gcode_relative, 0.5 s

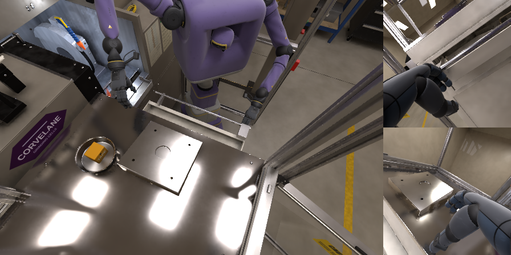R 361 -540 1382, 29 19 -94, 87 -45 18, 77, tips 17 -6 106, 26 86 107, 7 86 107. L 491 26 1045, 21 -38 -90, -68 60 -42, 32, tips 17 -15 106, 26 -63 107, 7 -63 107. Camera 890 -497 2013, -43 20 -88, 36 93 4

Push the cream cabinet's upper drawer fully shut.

T1 G91 G1 X-50.7 Y81.7 Z-52.6 A-0.1 B-0.6 C9.3 S76.3
T2 G91 G1 X64.1 Y-63.6 Z-1.8 A4.5 B-4.2 C8.0 S36.7
T2 M100 (index) 0.0 -2.6 0.1
T2 M100 (middle) 0.0 -0.1 0.0
